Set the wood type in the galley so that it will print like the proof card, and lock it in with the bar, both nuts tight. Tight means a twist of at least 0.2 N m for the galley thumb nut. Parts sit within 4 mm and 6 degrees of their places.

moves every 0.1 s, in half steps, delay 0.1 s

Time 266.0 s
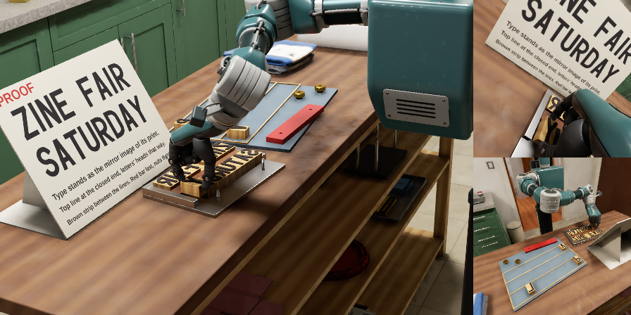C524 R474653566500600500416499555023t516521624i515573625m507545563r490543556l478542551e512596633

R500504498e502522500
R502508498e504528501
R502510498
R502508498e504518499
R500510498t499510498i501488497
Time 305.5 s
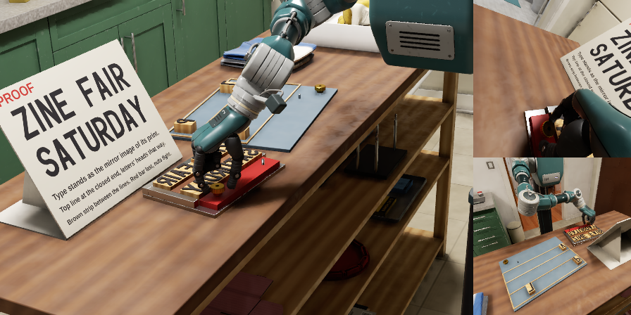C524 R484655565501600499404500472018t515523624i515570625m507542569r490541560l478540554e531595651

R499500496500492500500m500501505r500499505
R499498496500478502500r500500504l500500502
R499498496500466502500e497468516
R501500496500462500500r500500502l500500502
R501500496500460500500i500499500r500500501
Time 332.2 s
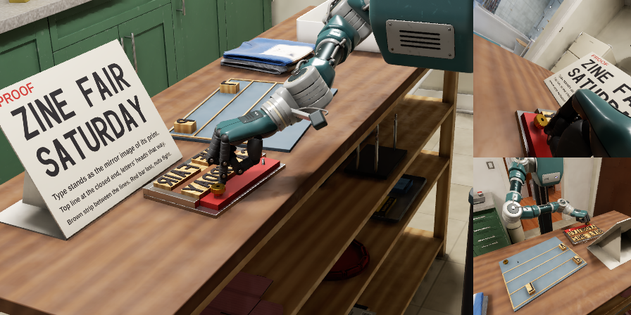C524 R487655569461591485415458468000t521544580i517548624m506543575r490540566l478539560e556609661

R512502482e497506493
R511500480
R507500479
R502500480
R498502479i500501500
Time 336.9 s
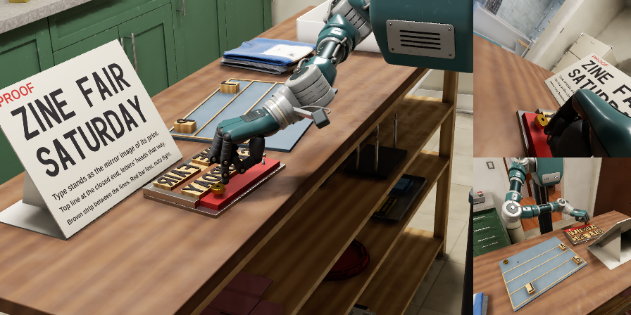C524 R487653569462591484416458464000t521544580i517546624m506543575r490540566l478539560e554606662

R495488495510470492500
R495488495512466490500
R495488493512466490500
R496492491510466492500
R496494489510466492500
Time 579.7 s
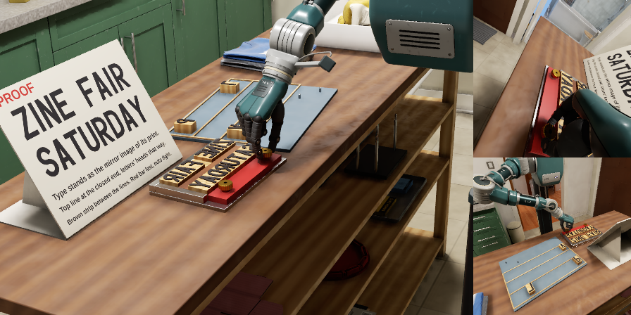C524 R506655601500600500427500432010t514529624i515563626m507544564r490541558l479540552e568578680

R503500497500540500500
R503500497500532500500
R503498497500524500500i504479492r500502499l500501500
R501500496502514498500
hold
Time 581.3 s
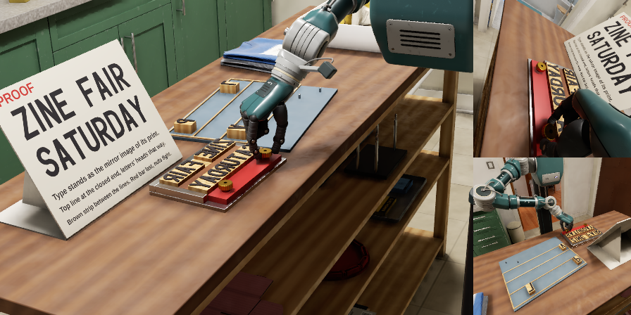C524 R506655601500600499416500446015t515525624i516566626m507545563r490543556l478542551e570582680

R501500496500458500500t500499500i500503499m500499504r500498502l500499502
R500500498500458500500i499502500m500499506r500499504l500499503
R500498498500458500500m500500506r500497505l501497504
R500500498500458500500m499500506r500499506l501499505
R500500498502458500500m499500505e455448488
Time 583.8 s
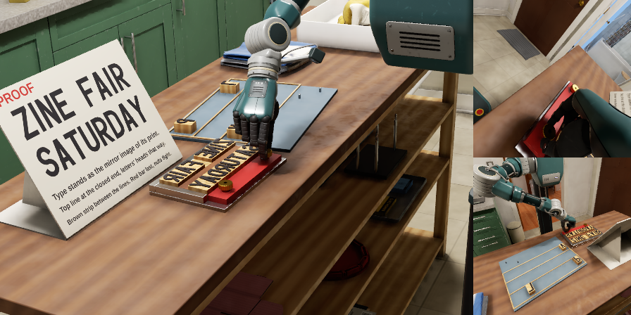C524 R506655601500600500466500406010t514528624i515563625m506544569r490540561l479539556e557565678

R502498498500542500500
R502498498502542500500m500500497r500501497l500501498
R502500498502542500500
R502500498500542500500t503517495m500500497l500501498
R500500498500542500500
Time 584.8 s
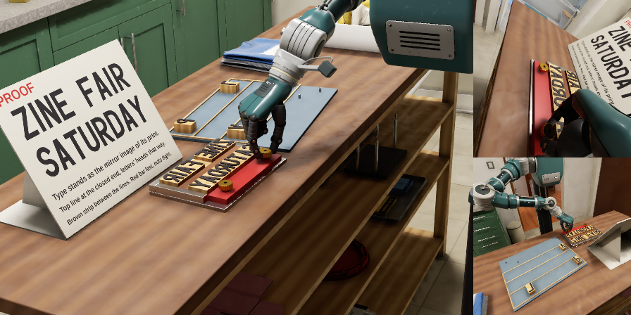C524 R506655601500600500413499451010t515529624i515563626m507545563r490542556l478542551e572586679

hold
R502500498502504500500
hold
hold
Rt501513496i503485495
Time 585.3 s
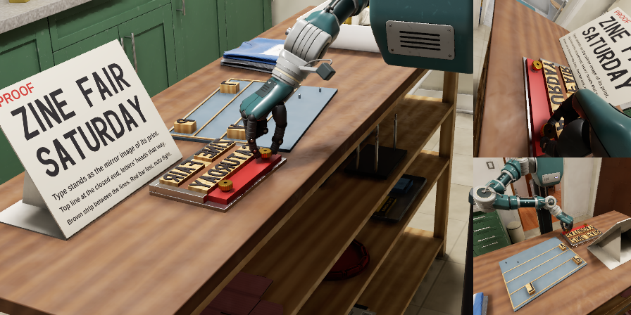C524 R506655601499600500410499457010t515529624i515563626m507545563r490543556l478542551e572587679

R503500497500498498500t500504499i501495499
R501498496500494498500t500499500i500501500
R501498496500486500500i499501500
R501500496500474500500t500498500i499501500
R501500494500464500500t500498500i500502500
R501500494500460500500t500496500i500505499m500500502r500499501l500499501
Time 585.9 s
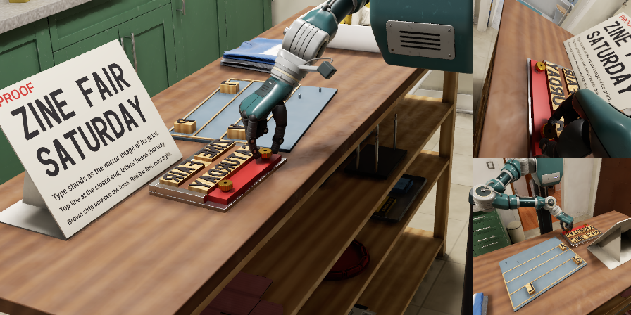C524 R506655601500600500416500446014t515526624i515566626m507545563r490543556l478542551e570583680

R501500496500458500500r501497503e471446504
R500500498500458500500t500499500i500503500m500498507r500498506l500499503
R500498498500458500500m500498508l501498506
R501500496500458498500m500499507r500500503
R500500498500458500500i500499500m500500502r500500502l500500503
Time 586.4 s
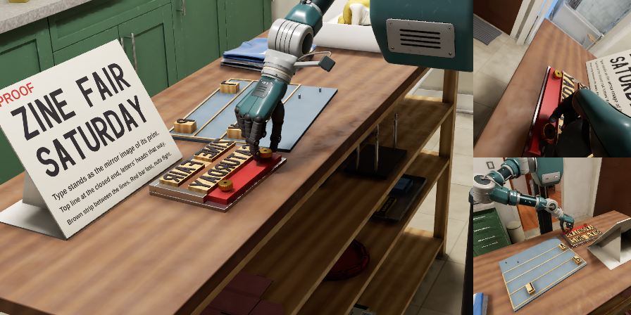C524 R506655601500600500441500420018t515524624i515571626m507542571r490540562l478540556e561569680

R498500498500458500500m500501502r500500502l500500502e471476492
R500500498500458500500r500500502
R503498495500458500500r500500502
R503498497500458500500m500500501r500500502l501500501
R501500496500460500500
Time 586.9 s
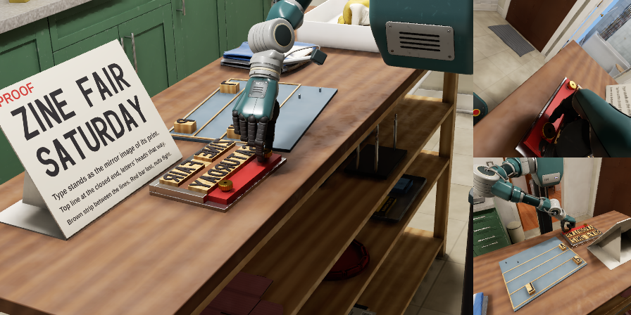C524 R506655601500600500473500404018t515524624i515570626m507543573r490540565l478539559e556568678

R501500496500462500500t500502500i500497500
R501498496500472500500t500504500i501494499
R501498496500482500500t500501500i500497500
Rt500501500i500495500
R502500498500496500500t500499500
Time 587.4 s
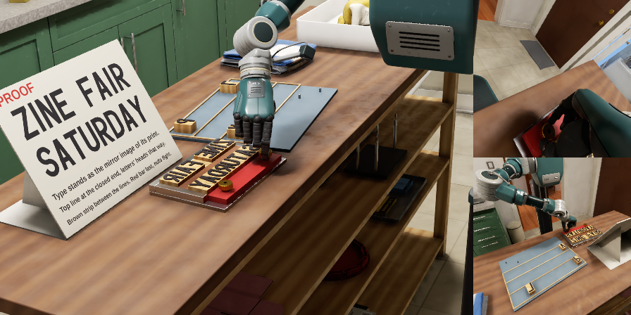C524 R506655601500600499497499400014t515525624i515566625m507543574r490540566l479539560e554571677

Ri500495500
R500500498500502500500t500501500i500499500
R500500498502506500500t500508498i501492497m500500499r500500499l500500499
R502502498502512500500t501516496i503485495m500500497r500500497l500500497
R502500498500522500500t501520495i503480493
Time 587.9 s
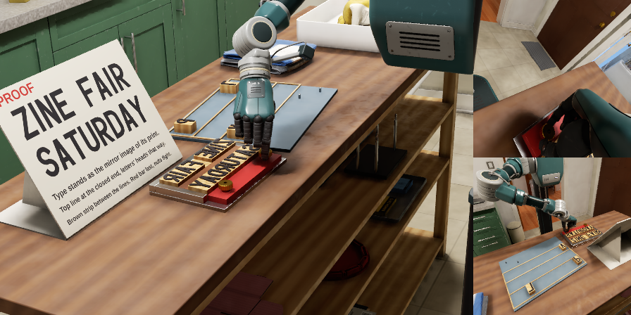C524 R506655601500600500496500400011t515527624i515563625m507543573r490540565l479539559e555571677

R502500498500534500500t502518495i503481493m500500497r500500497l501500497
R502500498500540500500t503518495m500500497r500500497e511476506
R502500498500542500500m500500497l501501498
R500500500500542500500m500500497r500500497l500500498
R502500498500542500500
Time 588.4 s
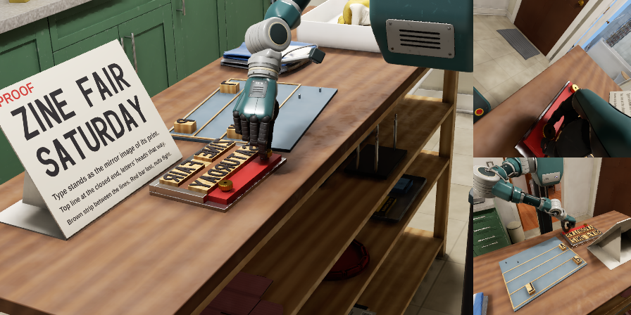C524 R506655601500600499466499406010t514528624i515562625m507543568r490540561l479540555e557566678

R502500498500542498500m500500497r500501497l500500498
R503500497500542498500
R503500497502544500500m500500497l500501498
R503500497502544500500
R502500498502544500500t504518495m500501498r500501499l500501499
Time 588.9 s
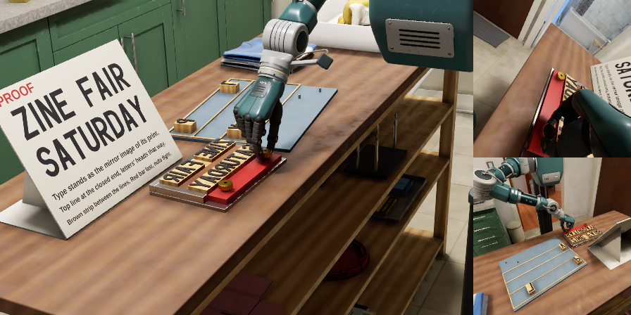C524 R506655601500600500435500424010t514528624i515563625m507543564r490541557l479540552e565574680

R502500498500542500500
R503500497500540500500
R503500497502538500500t505518494m500501500r499501499l500501499
R503500497502530500500
R503498497500520500500
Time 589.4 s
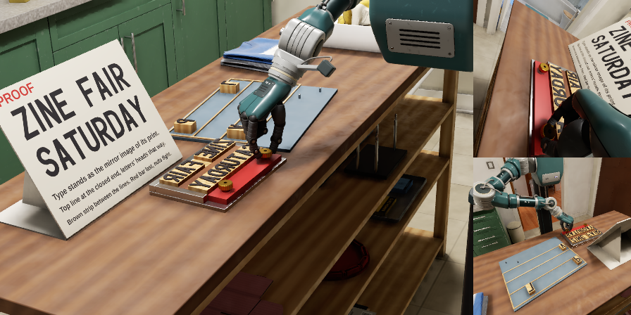C524 R506655601500600500413500451010t515529624i515563625m507545563r490542556l478542551e571585679

hold
hold
R503500497502500500500
hold
hold
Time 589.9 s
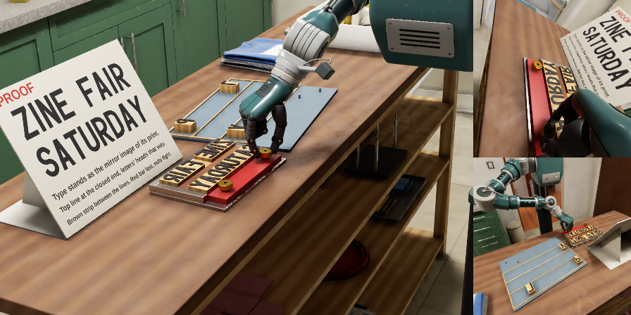C524 R506655601500600499410500456010t516529624i515563625m507545563r490542556l478542551e572586679

hold
Rt501509498i501490497
R503498495t500501500i500499500
R503498495500496500500t500499500i500501500
R503500495500488500500t500498500i500501500
R501500496500476500500t501498500i501501500
R500500498500464500500t501497500i501502500
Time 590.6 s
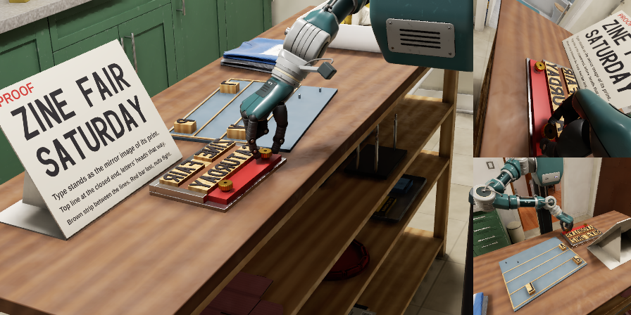C524 R506655601500600499414500449014t515526624i515566626m507545563r490542556l478542551e571584679

R500500500500458500500i500502500e476448509
R500500498500458500500t500499500
R500500498500458500500i500502500m500499505r500498503l500499501
R500498498500458498500m500498507r500498506l501498505
R500498498500458500500t499499501i500502500m499498508r500499505l501498504
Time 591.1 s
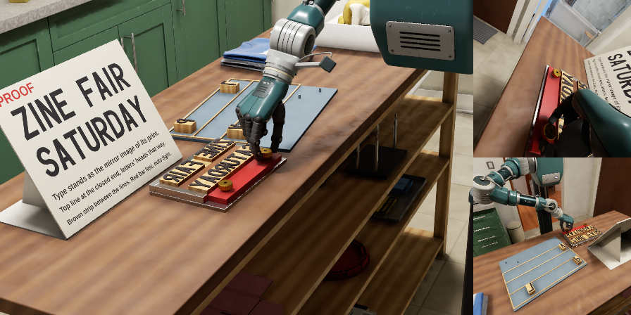C524 R506655601500600499438500422017t516524624i516569626m507544567r490540559l478541553e563571680

R498500498500458500500m499500506l501499506e457450489
R501502496500458500500m500500502r500500502e472478490
R503500497500458500500m500500502l500499504
R503500495500458500500m500500502r500500502l500500502
R503498497500458500500r500500502l500500501
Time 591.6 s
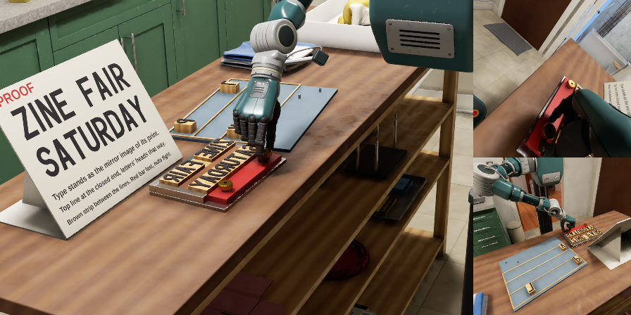C524 R506655601500600500469500405019t515523625i515570626m506543573r490540563l478539559e556566678

R501498496500460500500r500500502
R501498496500462500500t500503499i500499499r500500502
R501498496500472500500i500497500
R503500497500482500500t500504500
Rt500504500i500496500
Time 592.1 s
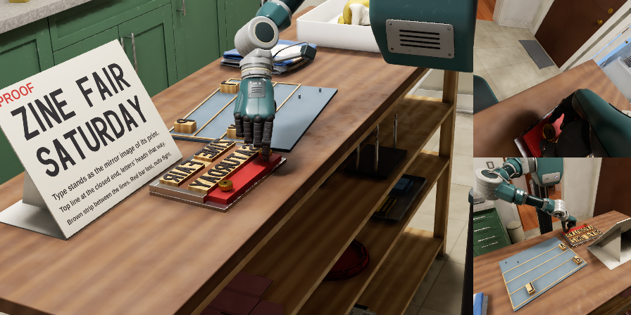C524 R506655601500600499497499400015t515526624i516569626m506543574r490540566l478539560e554570677

R501500496502496500500t500501500i500494500
Rt500499500
R501500496500502500500i500495500
R500500498500506500500t500504499i500496499
R500498498500512500500t501513497i501490497m500500498r500500498l501500498
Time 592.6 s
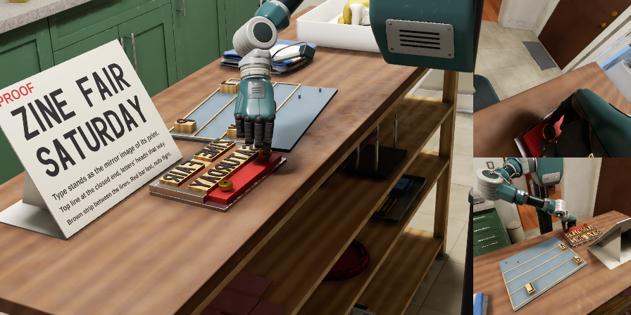C524 R506655601500600500497500400013t515526625i515563626m506543574r490540566l478539560e554570677

R500498500500522500500t502520495i503483494m500500497r500500497
R498498498500534500500t502521494i503481493m500500497l501500497e509480506
R498500498500540500500t502521494i503480493m500500497r500500497
R498500498502542500500m500500497r500500497l501500498
R500500498500542500500m500500497l500500498e519496508
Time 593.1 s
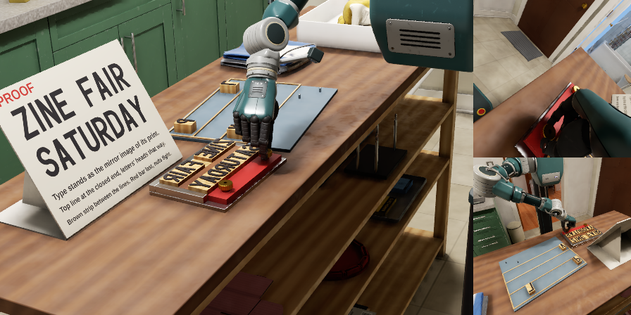C524 R506655601500600500469500405010t514528624i516562626m506543570r490540561l479539556e556565678

R500498498500542500500m500500497r500501497l500500498e528514510
R502500498500544500500
R502500498502542500500t503521493m500500497r500501497l500501498
R503500497500542500500
R503500497500542500500m500500497r500501498l500501498
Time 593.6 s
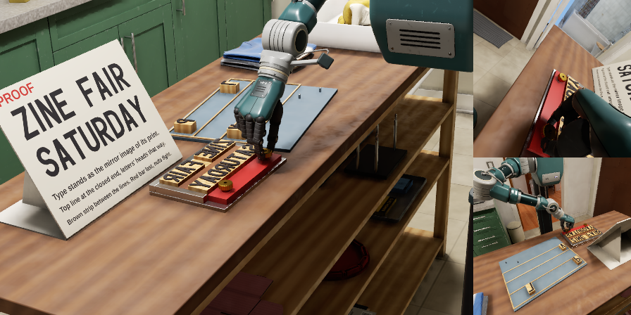C524 R506655601500600500438500422010t514529624i516563626m507544565r490541558l479540553e564572680

R503500497500544500500
R501500496502544500500
R503502497502540500500t504520494i503479492m500501499r500501499l500501499
R502502498500536500500
R502500498500528500500
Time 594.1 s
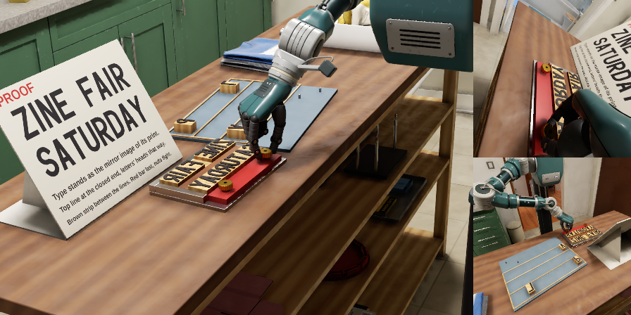C524 R506655601500600499414500448010t514529624i515563626m507544563r490543556l478541551e571585680

R502500498500520500500
hold
hold
hold
R502500498502500498500t502510498i502489497
Rt499500500i500500501
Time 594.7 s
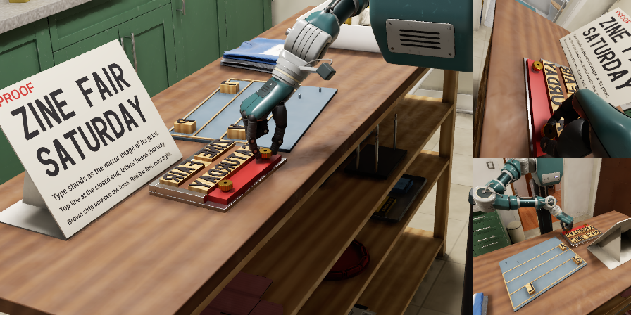C524 R506655601500600499410499456010t515529624i515563626m507545563r490543556l478542551e572587679

R502500498500494500500t500499500i500501500
R503500497500486500500t500498500
R503500497500476500500t500498500i500501499
R501500496500466500500t500497500i500501499e482460508
R501500496500460500500t500496500i500505499m500500503r500500503l500499503
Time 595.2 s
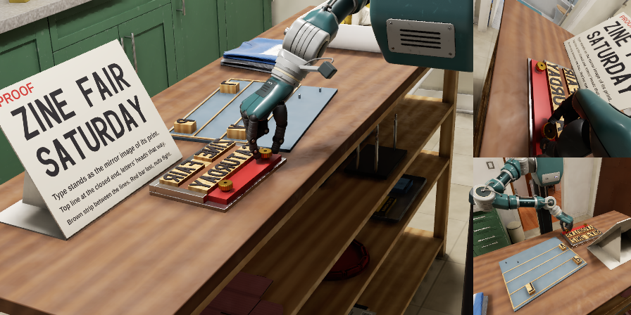C524 R507655601500600499416500446014t514527624i515567626m507545563r490543556l478542551e571583680

R501500496500456500500m500498507r500499504
R501500496500456500500i500503500m500498508r500498507l501498506
R500498498500458500500t501500500i500500501m500500506
R500498498500458498500i500499500m500501504r500501503l500500503
R500498500500458500500m500500502r500500502l500500502e463454492
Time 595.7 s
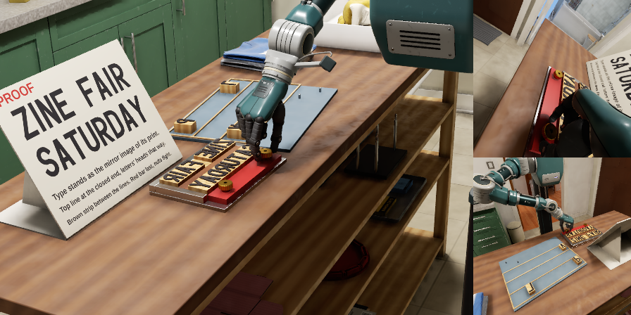C524 R506655601500600499441500420019t515523624i515571626m507543571r490541563l479539557e562569680

R498498498500458500500m500500502r500500502e475480493
R501500496500458500500
R501500496500458500500r500499501l500500501
R501500496500458500500
R501500496500460500500
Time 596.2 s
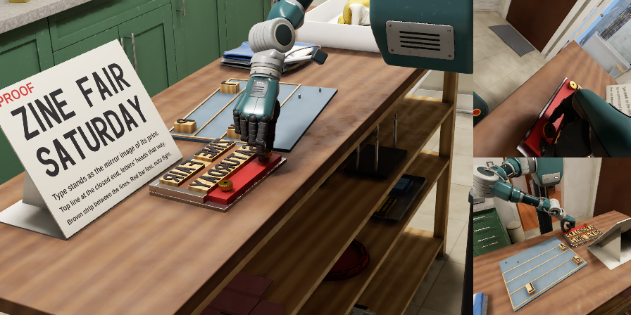C524 R506655601500600500473500404018t515524624i515570625m507543574r490540566l478539559e557568678

R499498496500462500500t500502500i500498500
R501500496500472500500t500504499i500497499
R501500496500482500500t500509498i501492498m500500498r500501498l501500498
Rt500504500i500496500m499500501r500500501l501500500
Rt500497501r500500501
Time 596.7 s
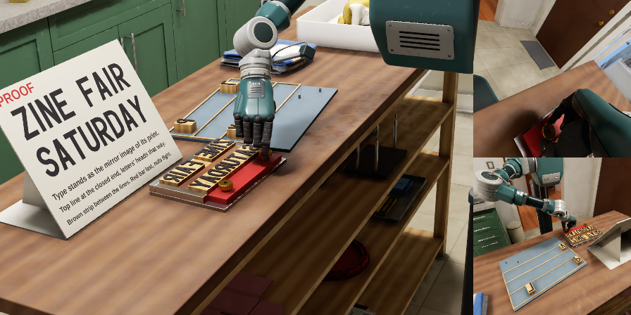C524 R506655601500600499498499400012t515527624i516565624m507543573r490541565l479539559e555571677

Rt500501500i500501501
Rt501510498i501493498m500501498r500500498l500500498
R501500496502504500500t501520495i502483495m500500497r500500497
R501498496500510500500t501521494i502483494m500500497r500500497l500500497
R501498496500522500500t502520494m500500497r500500497e509486506
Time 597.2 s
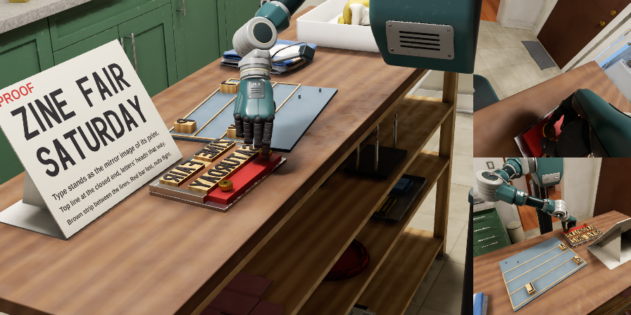C524 R506655601500600500495500400010t515528624i515563624m506543571r490540563l479539557e555571677

R501498496500534500500i503484495m500500497r500500497l501500498
R501498496500542500500m500500497r500500497l501501498
R501498496500544500500m500500497r500500497l500501498
R501500496502542500500
R501500496502542500500m500500497r500501497l500500498
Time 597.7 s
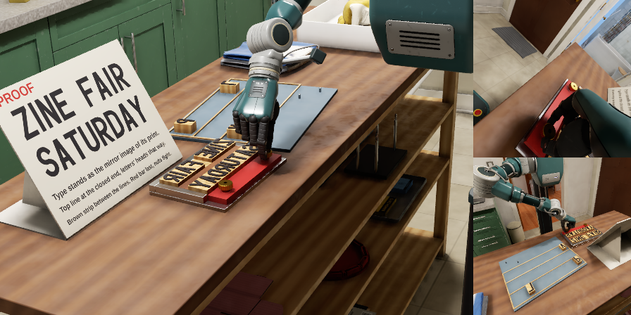C524 R506655601500600500462500407010t514529624i517563625m506543567r490540559l479540554e557566678

R501500496500542500500
R501500496498542500500t504520494m500500497l500501498
R501500496500542500500
R501500496500544500500m500501498r499501499
R501500496500544500500
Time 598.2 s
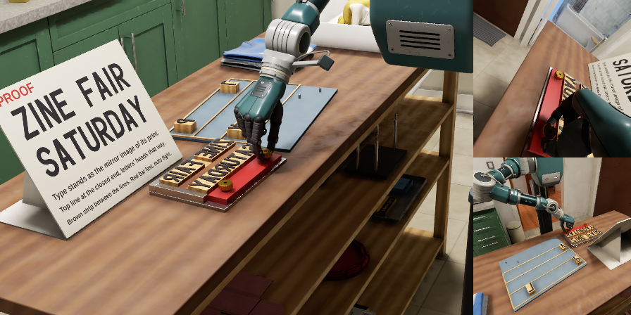C524 R506655601500600499432500427010t513528624i516563625m506544563r490541557l479541551e565574680

R500498498500544500500t505521494r499501499
R501500496502540500500
R500500498502538500500
R500500498500528500500
R500500498500520500500
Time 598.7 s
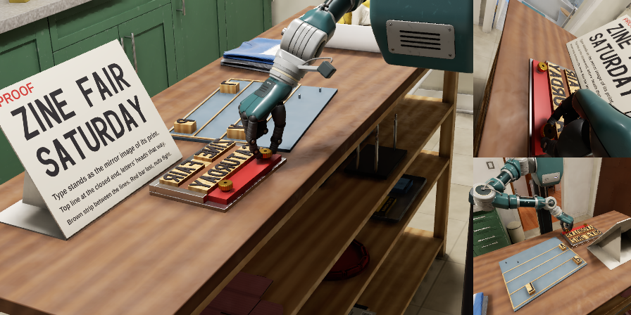C524 R506655601500600499412499452010t514529624i516563625m506544562r490542556l478541551e571585679

hold
hold
Rt505520493m500501500r500501500
hold
hold
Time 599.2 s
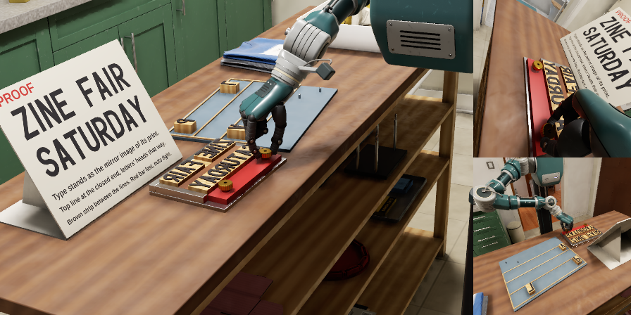C524 R506655601500600499410500456010t515529624i516563625m506545562r490542556l478541551e571586679

R503500497t502510498i500492498
R503500495t499500500i500499500m500499500r500499500
R503500495500496500500t499499500i500501500
R503500497500488500500t500499500i501501500
R502500498500476500500t501498500i501502500
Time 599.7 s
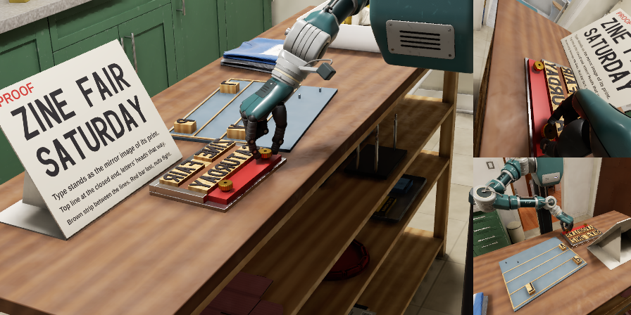C524 R506655601500600499412500453013t514527624i516566625m506544562r490542556l478541551e571586679

R500500498500466500500t501497500i501502500e482458506
R500500498500460500500i500503500
R498500498500458500500t500498500i500502500
R498500498500458500500i499501500m500499505r500499504l500499501
R500498498500458500500i499501500m500500507l500498505
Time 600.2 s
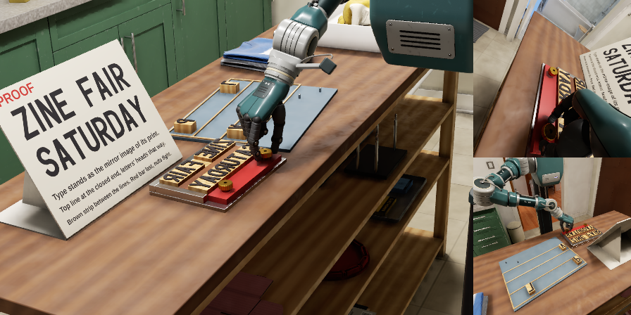C524 R506656601500600499432500427017t515524624i517569625m506544564r490541557l478541552e565575680

R501498496500458500500i499501500m500501507r500499507l500499504
R500498498502458500500i499501500m500500506e459448491
R500498498502458500500m500500502r500500504l500500502e473474492
R500498498500458498500m500500502r500500502
R501498496500458498500m500500502r500500502
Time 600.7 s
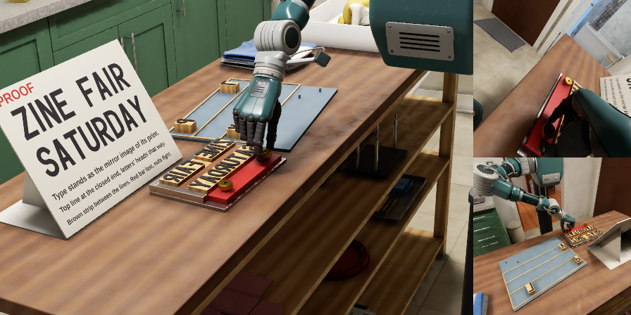C524 R506655601500600500463500407018t515524624i515570625m506544571r490540565l478540557e557565678

R501500496500458500500l501500502
R501500496500458500500m500500502
R501500496500462500500t500502500i500498500l501499502
R501500496500472500500t500505499i500495499
R501500496500484500500t500502500i500498500l500500501
